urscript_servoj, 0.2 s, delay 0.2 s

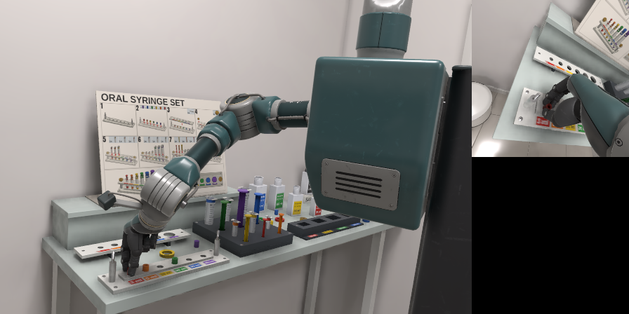R joints 85 9 -117 101 -132 87 -42, 491 57 32, 4 7 -100, 85 -53 0, 5, tips 15 36 124, 23 55 125, 7 57 125, -10 43 56, -22 42 51. Torso joints 759. Base. Camera -87 645 411, 50 -85 -15, -85 -52 10
servoj([1.4829, 0.1498, -2.0462, 1.7712, -2.3105, 1.5172, -0.7275])
rq_move(242)
set_thumb([0.015, 0.036, 0.124])
set_index([0.023, 0.055, 0.125])
set_middle([0.007, 0.057, 0.125])
set_ring([-0.010, 0.043, 0.056])
set_little([-0.022, 0.042, 0.051])
set_torso([0.759])
set_base([0.000, 0.000, 0.0000])

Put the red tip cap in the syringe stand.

rq_move(239)
set_thumb([0.015, 0.035, 0.124])
set_index([0.023, 0.056, 0.125])
set_middle([0.007, 0.058, 0.125])
set_little([-0.021, 0.042, 0.051])
